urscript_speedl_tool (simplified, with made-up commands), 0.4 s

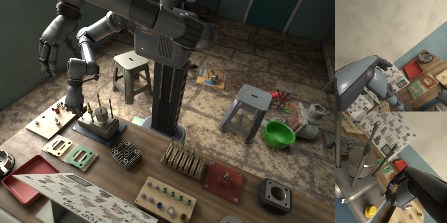R -362 746 666, -1 100 0, -10 0 -99, 2, tips 15 33 123, 24 58 124, 6 45 64, -14 43 56. L -303 377 552, 0 100 0, 43 0 90, 96, tips 17 13 122, 29 -106 123, 6 -107 125, -18 -107 121. Base. Camera 832, 7 72 69, 100 -9 0

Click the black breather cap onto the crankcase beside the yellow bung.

right: speedl(in_tool([0.002, 0.000, 0.014, 0.00, 0.00, 0.00]), a=5)
right: rq_move(255)
right: set_thumb([0.000, 0.000, 0.000])
right: set_index([0.000, 0.000, 0.000])
right: set_middle([0.000, 0.000, 0.000])
right: set_ring([0.000, 0.000, 0.000])
left: speedl(in_tool([0.000, 0.000, 0.000, 0.00, 0.00, 0.00]), a=5)
left: rq_move(0)
left: set_thumb([0.000, 0.000, 0.000])
left: set_index([0.000, 0.000, 0.000])
left: set_middle([0.000, 0.000, 0.000])
left: set_ring([0.000, 0.000, 0.000])
set_base([0.000, 0.000, 0.000])
